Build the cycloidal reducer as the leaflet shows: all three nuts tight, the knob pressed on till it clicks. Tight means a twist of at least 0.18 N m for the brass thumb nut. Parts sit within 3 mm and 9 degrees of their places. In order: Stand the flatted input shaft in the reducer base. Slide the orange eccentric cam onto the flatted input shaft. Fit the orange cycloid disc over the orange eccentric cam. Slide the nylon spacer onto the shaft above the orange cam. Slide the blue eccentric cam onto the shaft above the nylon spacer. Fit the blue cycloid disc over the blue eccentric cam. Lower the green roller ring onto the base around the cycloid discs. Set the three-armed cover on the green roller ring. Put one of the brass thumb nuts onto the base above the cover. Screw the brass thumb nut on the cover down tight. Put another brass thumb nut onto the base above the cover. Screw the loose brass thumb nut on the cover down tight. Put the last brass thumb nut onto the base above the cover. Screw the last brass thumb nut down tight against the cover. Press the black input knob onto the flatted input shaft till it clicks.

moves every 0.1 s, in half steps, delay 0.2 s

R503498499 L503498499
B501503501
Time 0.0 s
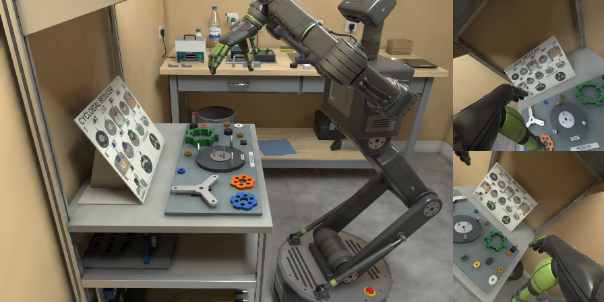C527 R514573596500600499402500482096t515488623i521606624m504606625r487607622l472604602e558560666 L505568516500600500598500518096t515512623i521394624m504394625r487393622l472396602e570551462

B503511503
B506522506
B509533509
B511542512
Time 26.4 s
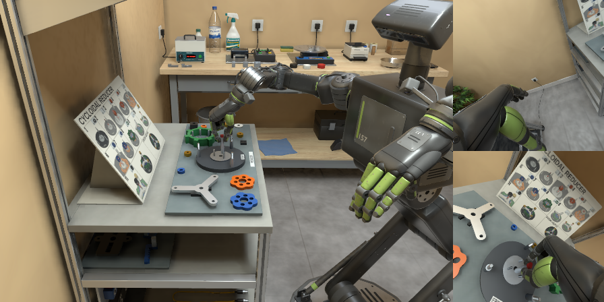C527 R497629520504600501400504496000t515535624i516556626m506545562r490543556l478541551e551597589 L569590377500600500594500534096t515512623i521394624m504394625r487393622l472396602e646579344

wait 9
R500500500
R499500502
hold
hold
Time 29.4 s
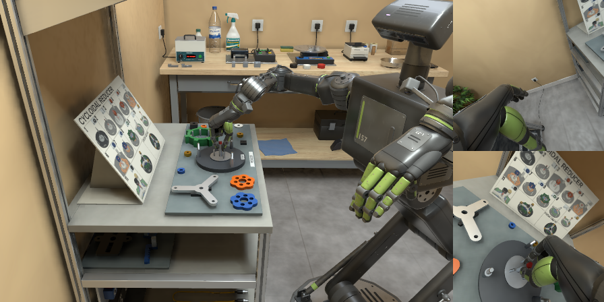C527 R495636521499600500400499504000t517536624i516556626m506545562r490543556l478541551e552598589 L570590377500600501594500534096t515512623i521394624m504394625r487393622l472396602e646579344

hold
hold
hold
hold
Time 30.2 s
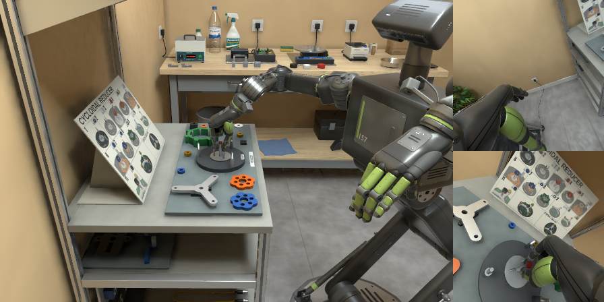C527 R495635521500600500400499504000t517535624i517556626m506545562r490543556l478541551e552598589 L570590377500600501594500534096t515512623i521394624m504394625r487393622l472396602e646579344

Rt500495500i499506500m500500501
Rt499490500i499511499m500500502r500500503l501498503
Rt499494500i499508499m500499507r500498506l501498506
Rt499497500m500497506r501496505l500499504
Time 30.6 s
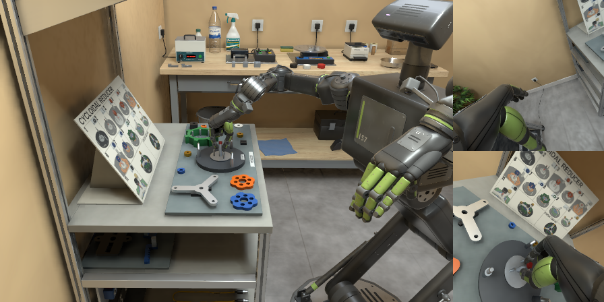C527 R495636521500600500400500504007t517531624i516561626m506545563r490543556l478541551e552598589 L569590377500600501594500534096t515512623i521394624m504394625r487393622l472396602e646579344

Rm500499507r500498505l500500502
Rm500500505r500499504l500500502
Rm500501504r500501503
Rr500500502
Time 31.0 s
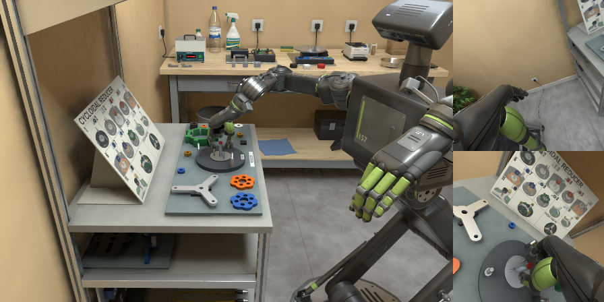C527 R495636521500600500400500504014t516526624i515568625m506543571r490540563l478540556e552598589 L569590377500600501594500534096t515512623i521394624m504394625r487393622l472396602e646579344

Rr500500501l500500502
hold
Rl501500501
R501496498t500494500i500505500
R501488498
R502480501
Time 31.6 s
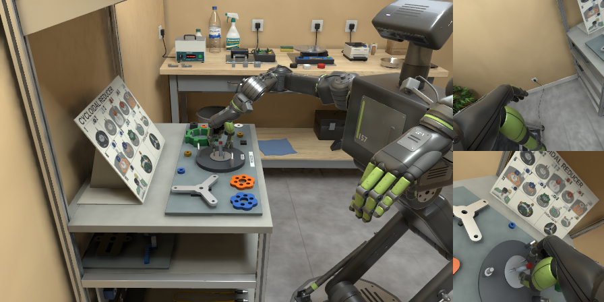C527 R495635521500600500400500504017t516525624i515569625m506543574r490540566l479539559e552598589 L569590377500600501594500534096t515512623i521394624m504394625r487393622l472396602e646579344

R499468506500504500500
R497458514500510500500
R492462532500520500500
R487476554500534500500
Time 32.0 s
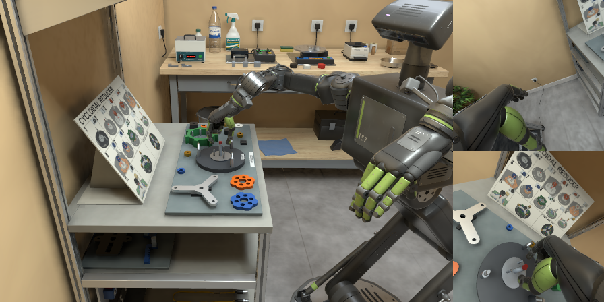C527 R495629522499600500400499508023t516520624i515573625m506543574r490540566l479539559e551597589 L569590377500600501594500534096t515512623i521394624m504394625r487393622l472396602e646579344

R480494577500548500500
R476506593500558500500
R475516600500564500500
R474518601502566501500
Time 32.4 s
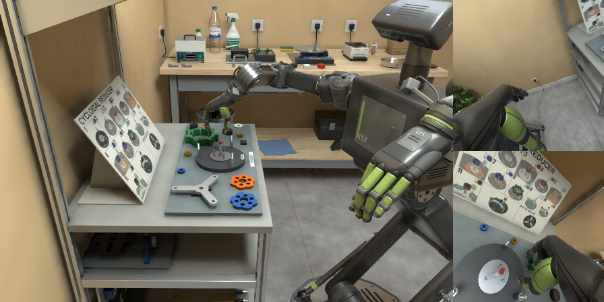C527 R491627538500600500409500541023t516520624i515573625m506543574r490540566l479539559e554595591 L570590377500600501594500534096t515512623i521394624m504394625r487393622l472396602e646579344

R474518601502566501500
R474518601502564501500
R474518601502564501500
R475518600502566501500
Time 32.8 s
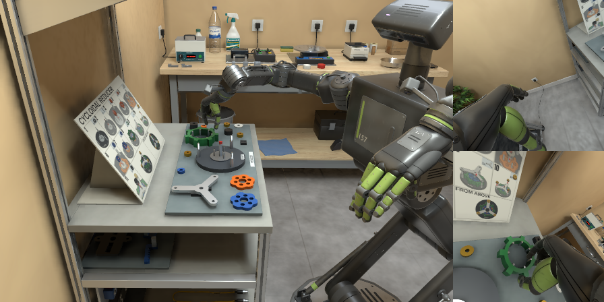C527 R485631561500600500440500580023t516520624i515573625m506543574r490540566l479539559e556596592 L569590377500600501594500534096t515512623i521394624m504394625r487393622l472396602e646579344

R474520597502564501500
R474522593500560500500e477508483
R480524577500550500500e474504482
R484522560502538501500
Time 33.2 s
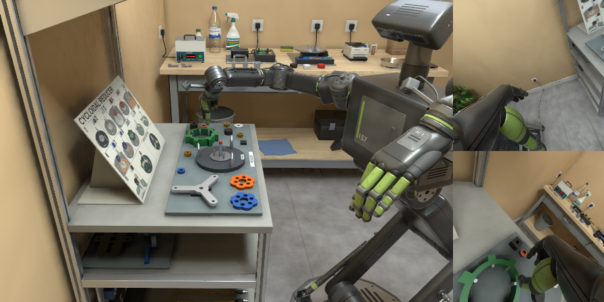C527 R479636582500600499484501599023t516520624i515573625m506543574r490540566l479539559e552598590 L569590377500600500594500534096t515512623i521394624m504394625r487393622l472396602e646579344

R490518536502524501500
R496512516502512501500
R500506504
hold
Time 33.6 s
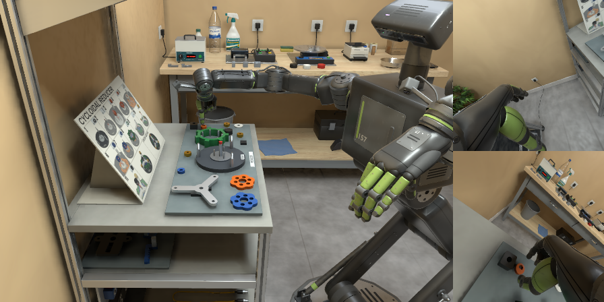C527 R476641592500600499505501600023t516520624i515573625m506543574r490540566l479539559e549599587 L569590377500600500594500534096t515512623i521394624m504394625r487393622l472396602e646579344

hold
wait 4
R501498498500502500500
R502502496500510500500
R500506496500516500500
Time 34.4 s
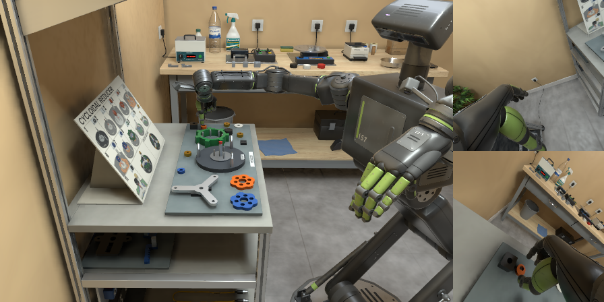C527 R476641592500600500506500600023t516520624i515573625m506543574r490540566l479539559e549599587 L569590377500600500594500534096t515512623i521394624m504394625r487393622l472396602e646579344

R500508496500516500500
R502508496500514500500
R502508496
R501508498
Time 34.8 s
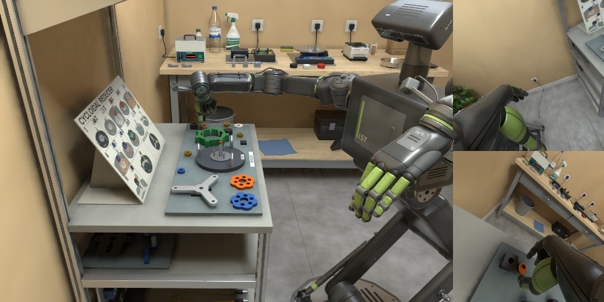C527 R476643591500600500517500599023t516520624i515573625m506543574r490540566l479539559e546601585 L569590377500600500594500534096t515512623i521394624m504394625r487393622l472396602e646579344

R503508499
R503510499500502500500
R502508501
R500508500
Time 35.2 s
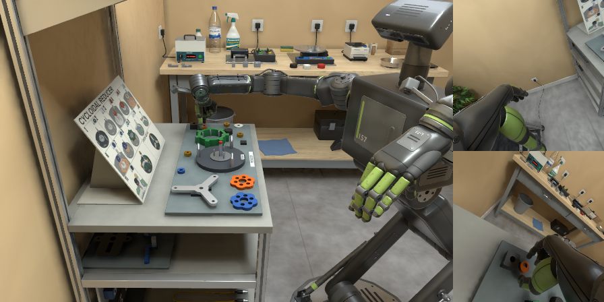C527 R477646591500600500519500598023t516520624i515573625m506543574r490540566l479539559e546602584 L569590377500600500594500534096t515512623i521394624m504394625r487393622l472396602e646579344

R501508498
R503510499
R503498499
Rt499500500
